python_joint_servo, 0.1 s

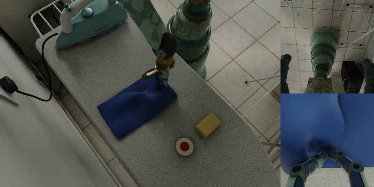R joints 26 116 -66 125 -108 36 35, 217 -424 894, 19 -12 -97, -98 9 -20, 0, tips 0 -3 96, 0 3 97. L joints 108 13 -72 91 -75 110 -7, 357 -25 1144, 0 0 -100, 0 -100 0, 83, tips 0 50 96, 0 -49 97. Torso joints 386. Camera 383 -651 1533, -27 23 -94, 63 77 1
right.servo_j([0.460, 2.033, -1.153, 2.187, -1.889, 0.621, 0.611])
right.gripper.move(0.000)
right.move_thumb(0.000, -0.003, 0.096)
right.move_index(0.000, 0.003, 0.097)
left.servo_j([1.888, 0.226, -1.262, 1.582, -1.312, 1.923, -0.130])
left.gripper.move(0.083)
left.move_thumb(0.000, 0.050, 0.096)
left.move_index(0.000, -0.049, 0.097)
torso.move(0.386)

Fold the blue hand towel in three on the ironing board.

right.servo_j([0.464, 2.055, -1.183, 2.206, -1.908, 0.596, 0.623])
right.move_thumb(0.000, 0.006, 0.092)
right.move_index(0.000, -0.009, 0.090)
